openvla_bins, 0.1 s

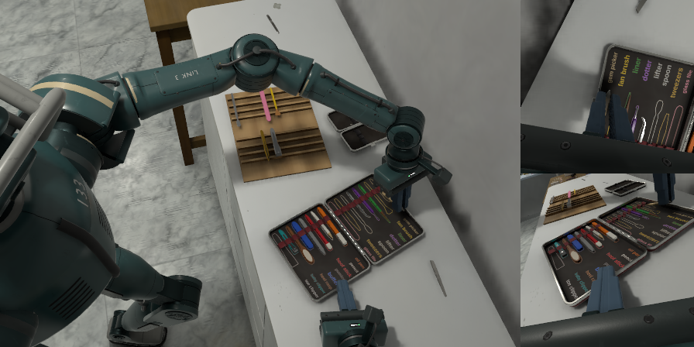R 159 220 960, -5 -57 82, 100 -4 3, 0. L 296 64 1054, 14 71 69, -85 45 -28, 7. Base. Camera 1747, 1 -53 -85

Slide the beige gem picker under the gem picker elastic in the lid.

128 128 128 128 128 128 1 126 126 130 128 128 128 0 128 128 128
